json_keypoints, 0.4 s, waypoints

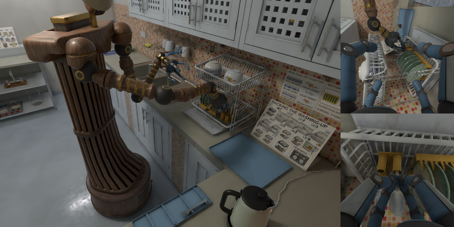R 858 255 131, 37 43 -82, -18 90 40, 5, tips 0 -10 179, 10 2 179, 1 15 179, -14 -2 179. L 498 411 322, 78 -55 -32, -61 -52 -59, 130, tips 0 75 179, 74 0 179, 0 -75 179, -74 0 179. Base. Camera 799 -1179 980, -20 82 -54, 97 24 0
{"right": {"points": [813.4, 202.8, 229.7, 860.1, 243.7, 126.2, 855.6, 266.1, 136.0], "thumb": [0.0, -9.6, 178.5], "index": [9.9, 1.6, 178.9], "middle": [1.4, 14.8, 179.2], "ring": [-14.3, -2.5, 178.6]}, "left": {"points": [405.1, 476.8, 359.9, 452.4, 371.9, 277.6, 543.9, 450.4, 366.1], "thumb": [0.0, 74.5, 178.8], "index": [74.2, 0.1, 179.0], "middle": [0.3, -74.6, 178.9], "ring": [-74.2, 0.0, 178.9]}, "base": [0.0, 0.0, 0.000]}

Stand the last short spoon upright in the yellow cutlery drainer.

{"right": {"points": [814.3, 201.8, 229.1, 859.5, 243.9, 125.7, 856.0, 262.0, 133.5], "thumb": [0.0, -5.6, 175.5], "index": [1.9, -0.4, 173.9], "middle": [0.4, 5.8, 174.2], "ring": [-7.3, -0.5, 174.6]}, "left": {"points": [405.2, 476.9, 359.8, 452.3, 371.9, 277.4, 544.1, 450.7, 366.2], "thumb": [0.0, 74.8, 178.8], "index": [74.9, 0.1, 179.0], "middle": [0.3, -75.0, 178.9], "ring": [-74.9, 0.0, 178.9]}, "base": [0.0, -0.1, 0.000]}
